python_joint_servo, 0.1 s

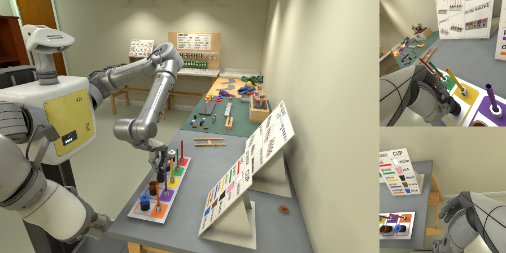R joints 111 111 -115 110 -56 59 -138, 460 -367 221, -26 65 -72, 84 -21 -50, 47, tips 13 19 135, 26 83 135, 7 83 136, -11 44 71. L joints 114 23 -106 107 -86 89 -14, 462 24 71, 4 -1 -100, -42 -91 -1, 5, tips 17 -38 134, 27 -66 136, 7 -54 133, -11 -46 61. Torso joints 635. Base. Camera 748 -661 579, -21 89 -40, 97 24 1
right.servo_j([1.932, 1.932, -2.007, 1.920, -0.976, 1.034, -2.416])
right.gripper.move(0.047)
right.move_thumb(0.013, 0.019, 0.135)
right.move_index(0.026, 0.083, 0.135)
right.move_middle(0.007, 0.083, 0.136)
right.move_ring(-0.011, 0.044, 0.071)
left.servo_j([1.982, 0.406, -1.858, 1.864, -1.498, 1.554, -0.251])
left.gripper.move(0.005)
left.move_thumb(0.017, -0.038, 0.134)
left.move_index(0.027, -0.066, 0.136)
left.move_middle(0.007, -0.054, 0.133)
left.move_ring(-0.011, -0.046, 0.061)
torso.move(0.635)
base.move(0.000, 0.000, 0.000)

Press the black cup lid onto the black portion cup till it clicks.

right.gripper.move(0.032)
right.move_thumb(0.014, 0.027, 0.135)
right.move_index(0.026, 0.074, 0.135)
right.move_middle(0.007, 0.075, 0.136)
left.gripper.move(0.009)
left.move_thumb(0.016, -0.036, 0.133)
left.move_index(0.025, -0.066, 0.135)
left.move_middle(0.007, -0.066, 0.134)
left.move_ring(-0.011, -0.045, 0.066)
